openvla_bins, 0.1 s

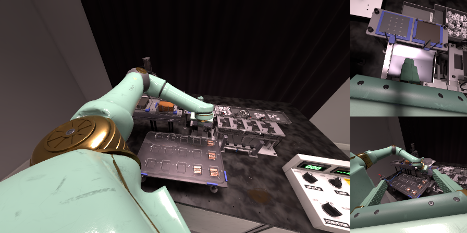R 324 120 135, -58 -45 68, 81 -37 45, 110. L 151 23 700, 14 22 97, 98 14 -17, 0. Camera 600, 0 -78 -63

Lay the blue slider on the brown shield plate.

128 128 128 128 128 128 255 130 128 128 128 128 128 0
